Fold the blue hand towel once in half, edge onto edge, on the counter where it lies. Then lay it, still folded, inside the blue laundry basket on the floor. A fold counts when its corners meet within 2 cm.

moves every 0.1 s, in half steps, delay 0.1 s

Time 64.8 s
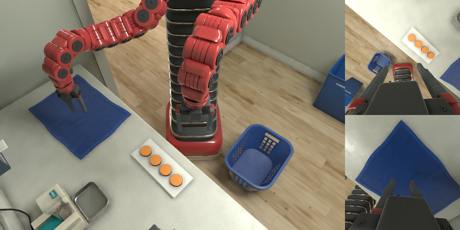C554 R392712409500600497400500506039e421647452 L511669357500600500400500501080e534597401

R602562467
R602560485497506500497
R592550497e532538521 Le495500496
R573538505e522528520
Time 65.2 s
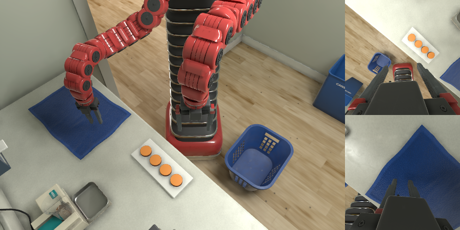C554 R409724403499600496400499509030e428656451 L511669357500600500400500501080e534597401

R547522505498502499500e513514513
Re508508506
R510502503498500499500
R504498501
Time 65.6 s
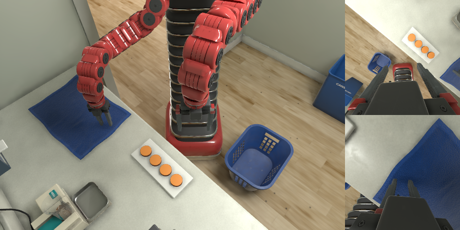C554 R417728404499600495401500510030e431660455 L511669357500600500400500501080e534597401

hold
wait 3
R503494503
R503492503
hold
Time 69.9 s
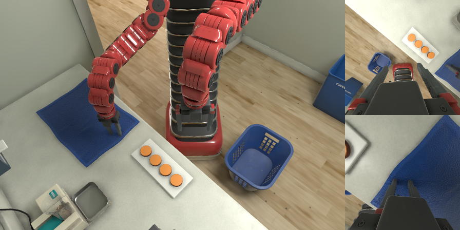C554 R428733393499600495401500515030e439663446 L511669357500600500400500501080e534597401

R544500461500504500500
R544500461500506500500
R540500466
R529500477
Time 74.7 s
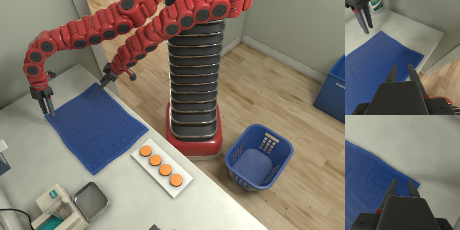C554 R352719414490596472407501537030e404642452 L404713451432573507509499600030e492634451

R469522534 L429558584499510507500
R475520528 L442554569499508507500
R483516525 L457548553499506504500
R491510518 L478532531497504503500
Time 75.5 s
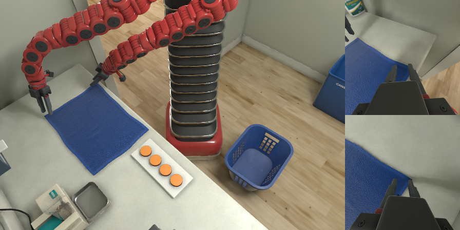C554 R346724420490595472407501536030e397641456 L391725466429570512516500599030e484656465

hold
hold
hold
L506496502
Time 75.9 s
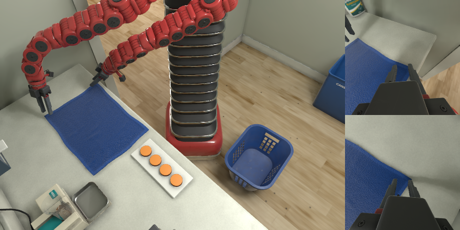C554 R346724420490595472407501537030e397641456 L390725466429570512516500599030e484656465

R507496501 L509494502
hold
L506492502
hold
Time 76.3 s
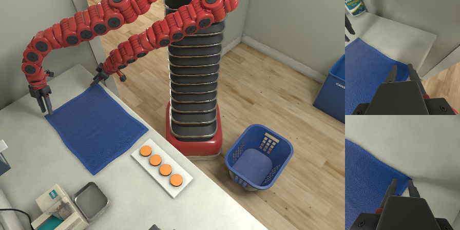C554 R346724420490595472407501537030e398641456 L391724466429570511516500599030e485655465

hold
hold
L504512501
L504526501
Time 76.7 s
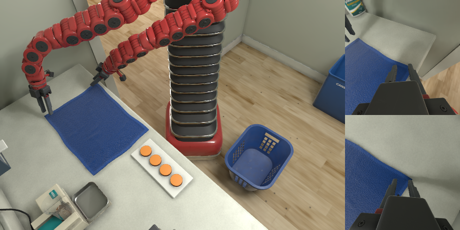C554 R346724420490595472407501537030e398641456 L391725466429570511516500599030e485655465

L505534504
L506534505
hold
L505508504499498502500
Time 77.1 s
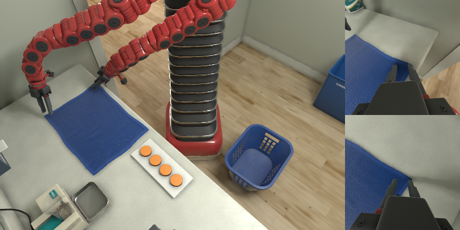C554 R346724420490595472407501537030e398642456 L391730466429570512516500599030e484660467

hold
R506496502
L503496503
hold
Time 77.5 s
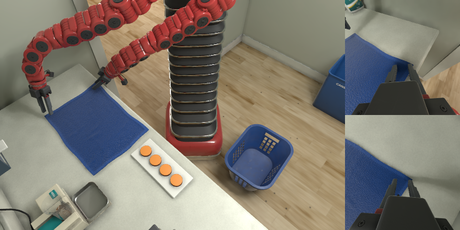C554 R346724420490595472407501536030e398642456 L391731466429569511515500599030e484661468

hold
hold
R503496503
hold
L505496504
hold
hold
L505496504
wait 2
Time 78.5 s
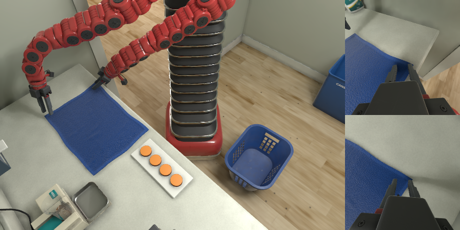C554 R346724420490595472407501537030e398642456 L391731466429569511515500599030e484661468

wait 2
L505498504
L505500504
hold
L505500504
L505502504
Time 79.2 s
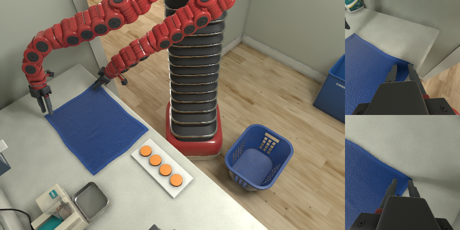C554 R346724420490595472407501537030e398642456 L391731466429569511515500599030e484661468

hold
L506504502
L503496503
hold
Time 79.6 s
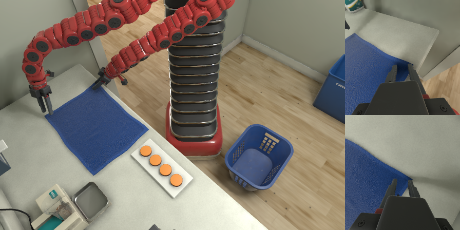C554 R346724420489595472407500537030e398642456 L391731466428569511515500599030e484662469

hold
hold
hold
hold
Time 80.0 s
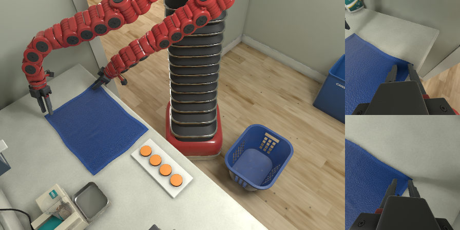C554 R346724420490595472407501537030e398642456 L391731466429569511515500599030e484661468

L507498503
hold
hold
hold
hold
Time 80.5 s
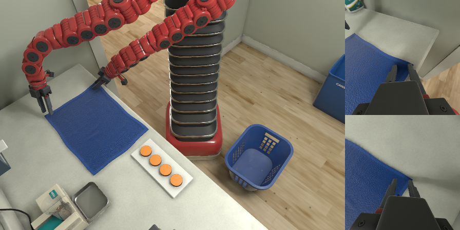C554 R346724420490595472407500537030e398642456 L391731466428569511515500599030e484661468

hold
L504500501
hold
hold
L506498502
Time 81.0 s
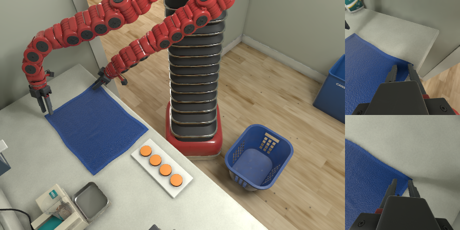C554 R346724420490595472407500537030e398642456 L391731466428569511515500599030e484661468

hold
hold
hold
L506498502500500500490
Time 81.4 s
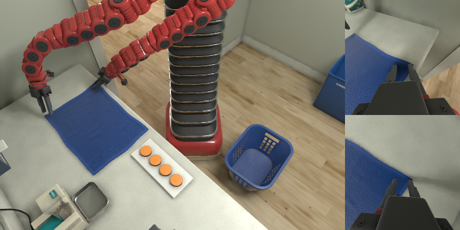C554 R346724420490595472407501537030e398642456 L391731466428569511515500599030e484662468

L506498502500500500490
L506500502498500499490
L504498501498500499490
L504498501498500499490
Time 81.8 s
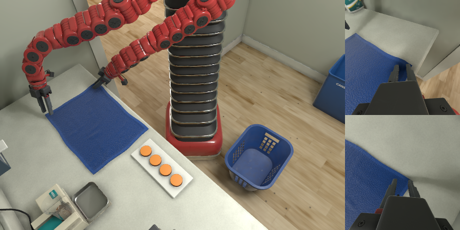C554 R346724420490595472407500537030e398642456 L391731466428569511515500599012e484662469

L504498501500500500495
hold
hold
hold
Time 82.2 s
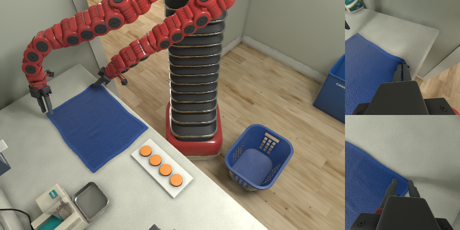C554 R346724420490595472407501537030e398642456 L391731466428569511515500599003e484662469

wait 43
R500508516 L504492498
R497522526502500501500 L503486493
R497536526 L502486491
R500538516 L502486494
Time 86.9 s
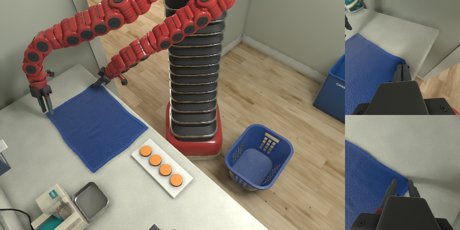C554 R346726422489595472407500537030e397643457 L391731466429569511515500599003e484662468

R502526510
R503512505
hold
R503496503
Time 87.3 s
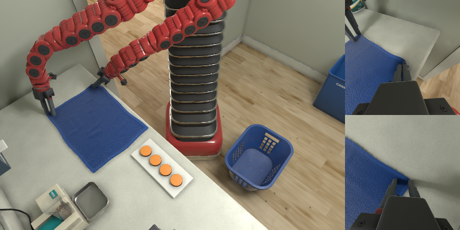C554 R345732423489596473407500536030e395644458 L391730464429569511515500599003e485661468

hold
L503496503
hold
hold
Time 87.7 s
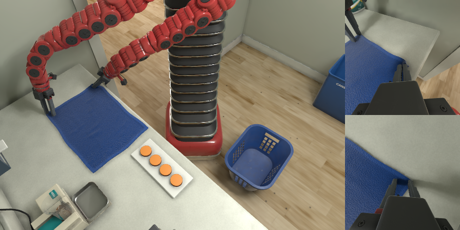C554 R345732424489596473407500537030e395644458 L391730465429569511515500599003e484661468

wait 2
R506496502
R506498502
R506500502
R505502504
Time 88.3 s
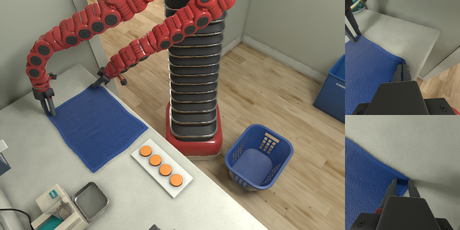C554 R345732423489596473407500537030e395645458 L391730464429569511515500599003e484661467

R505502504
R505502504
R505504504
L503496503
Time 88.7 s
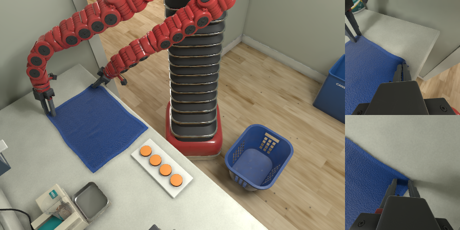C554 R345732423489596473407500537030e395645459 L391730464429569511515500599003e484661467

R503496503
hold
hold
R505498504
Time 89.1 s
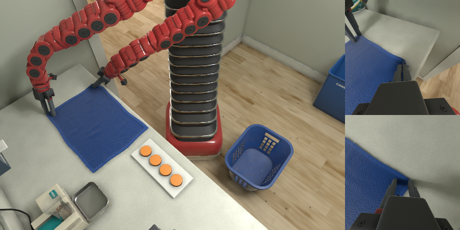C554 R345732423489596473407500537030e395644459 L391730464429569511515500599003e484661467

hold
hold
hold
R506498505
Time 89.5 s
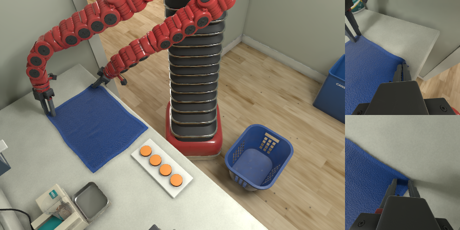C554 R345732423489596473407500537030e395645459 L391730464429569511515500599003e484661467

hold
R506500505
hold
hold
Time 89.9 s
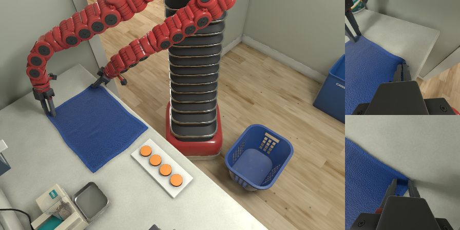C554 R345732423489596473407500537030e395645458 L391730464429569511515500599003e484661467

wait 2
R505500504500500500490
R505500504500500500490
R505500504500500500490
R506500505500500500490
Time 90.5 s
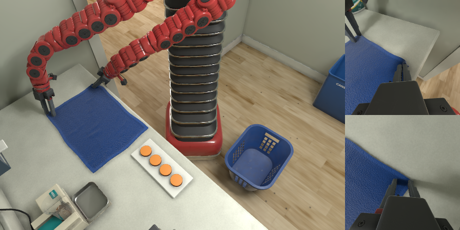C554 R345732423489596472407500537025e395645459 L391730464429569511515500599003e484661467

R506500505500500500490
R506500505500500500493
R505500504500500500495
hold
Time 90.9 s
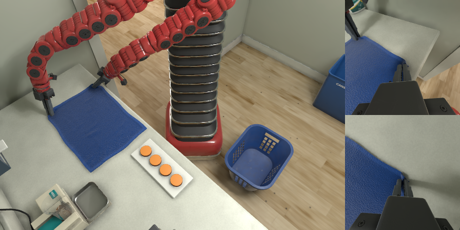C554 R345732423489595472407500536007e395645459 L391730464429569511515500599003e484661467

hold
hold
hold
R505500504500500500490
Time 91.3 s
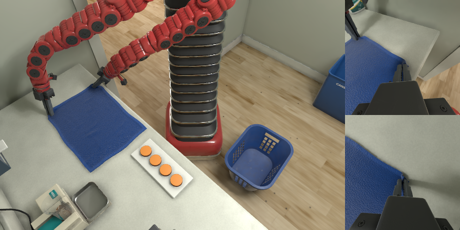C554 R345732423489595472407500536005e395645459 L391730465429569511515500599003e484661467

hold
hold
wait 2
R511480496503502500500 L509478495500502503500
R519458487504502498500 L517456485501506506500
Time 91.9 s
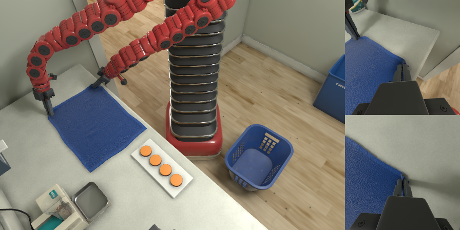C554 R345732423489595472407500536004e395645459 L391730464429569511515500599003e484661467

R530428473507504498500e527434445 L527430473502508510500
R538408466507504498500 L535414466504510511500
R543396460507504498500 L538404466504510514500
R544396461508504496500 L535402466504512514500
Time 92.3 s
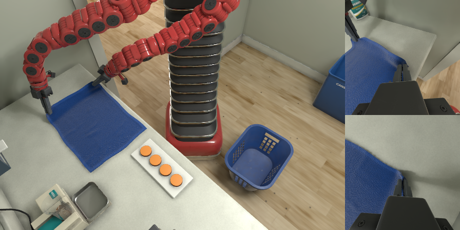C554 R348723419489596475408500538004e399635451 L394720460427567514519500598003e492666467

R541398462509504495500 L533402465504512514500
R537398461509504495500 L533404465504514514500
R539398462509504495500 L535402464504514514500
R538396459508504496500 L534398461504514514500
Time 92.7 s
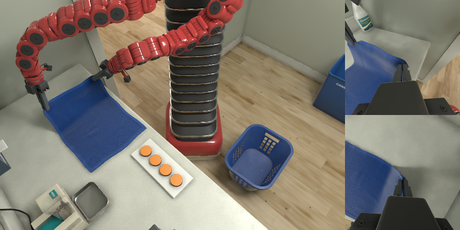C554 R355706412491597479409500540004e406621443 L401704454423561520525500597003e498666463

R541394459508506496500 L535400464506514512500
R540396460508506496500 L536400465506514512500
R540398460508504496500 L536402465506512512500
R537402463508504496500 L536406465506512512500
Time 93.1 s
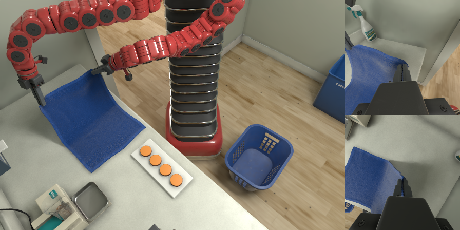C554 R361689405492598483410500543004e413612436 L406687447420554527532500595003e502662456

R534416468507504495500 L530416470504512511500
R526434477505504497500 L523432478502510510500
R517460488 L513458487
L508480496
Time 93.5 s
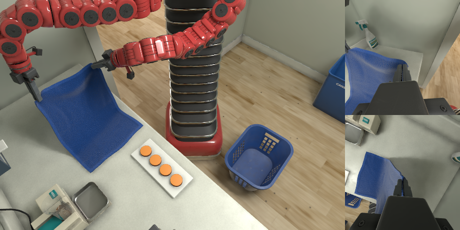C554 R367673398493599488411499545004e416605430 L412672441419548533538500593003e505656447

hold
hold
hold
hold
